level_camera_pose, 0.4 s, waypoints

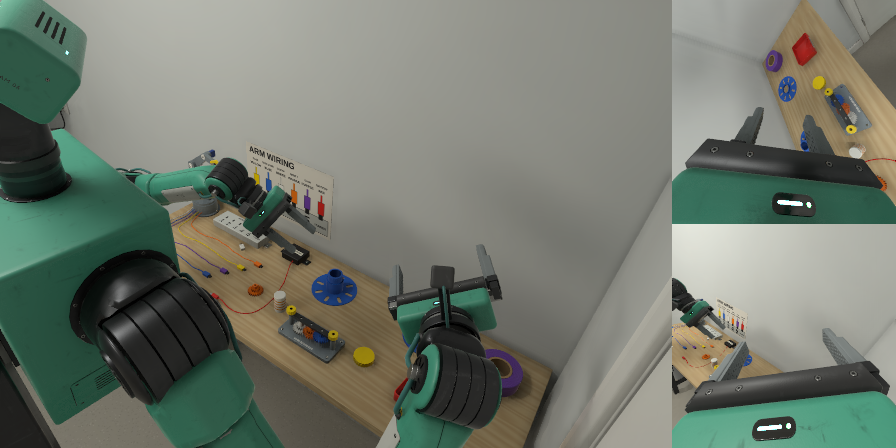R 168 416 486, 12 7 99, 90 -43 -8, 110. L -48 632 814, 77 62 -13, -64 76 -10, 59. Base. Camera 970, 3 59 81, 100 -5 0
R542604372512507599590457492110 L488658454577562487436576490059 B500500500

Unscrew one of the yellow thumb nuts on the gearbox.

L494689450558581490432555548043
